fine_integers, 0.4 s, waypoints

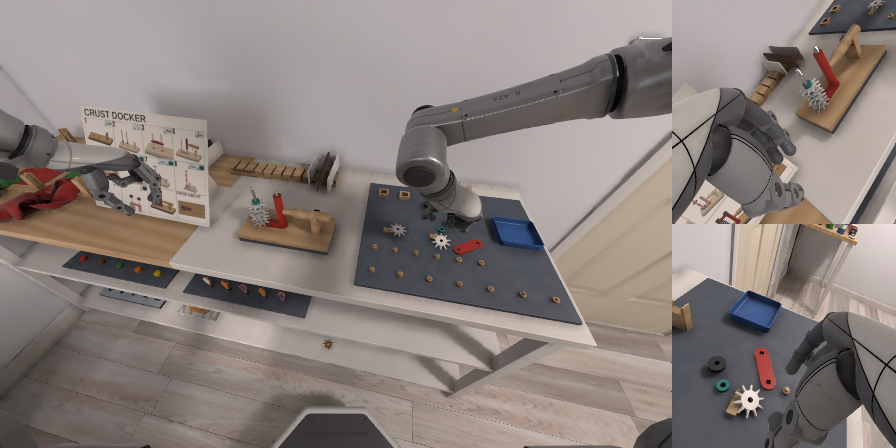R 538 -257 128, 29 -5 -95, -22 -98 -2, 28, tips 15 20 123, 16 81 124, 7 47 80, -11 44 71. L 511 407 203, 0 0 -100, -78 62 0, 30, tips 15 -28 135, 26 -74 136, 7 -74 135, -11 -44 71. Base. Head 0 46. Camera 135 2 530, 70 0 -72, 0 -100 0
53757,-25670,12822,30687,-3481,4702,2816,1462,1994,12260,1642,8136,12375,702,4723,7964,-1075,4368,7131,51085,40702,20332,13629,-28299,65,2987,1473,-2756,13468,2554,-7371,13585,665,-7354,13536,-1094,-4374,7104,0,0,0,24,7970

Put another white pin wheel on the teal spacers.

55177,-28621,6176,30612,-3745,4816,2797,1440,1989,12260,1626,8138,12368,703,4710,7943,-1074,4367,7140,51083,40656,20356,13628,-28303,54,2979,1492,-2757,13470,2552,-7372,13584,663,-7355,13533,-1093,-4381,7103,9,16,3,35,7967
